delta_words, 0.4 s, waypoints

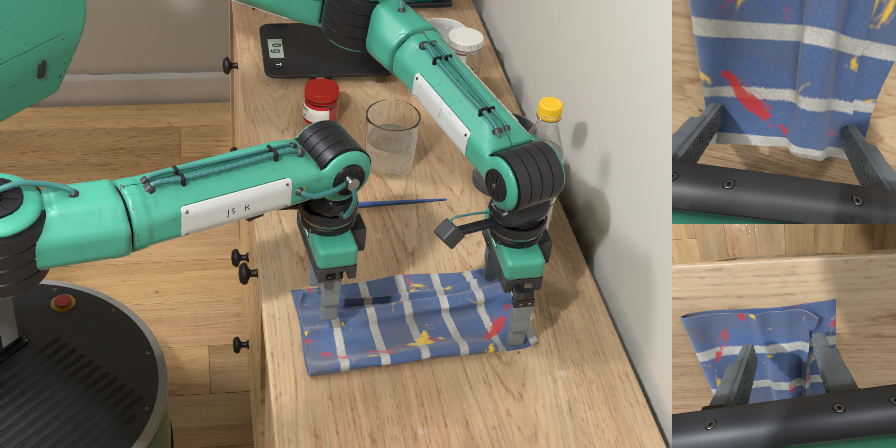R 31 943 971, 0 100 0, -25 0 97, 52. L 266 973 998, 3 100 1, -14 0 99, 110. Camera 1788, 3 65 76, 100 -5 0

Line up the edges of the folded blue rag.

R left 17 down 3 away 17 ccw 13 close 20 L down 3 away 1 tipaway 1
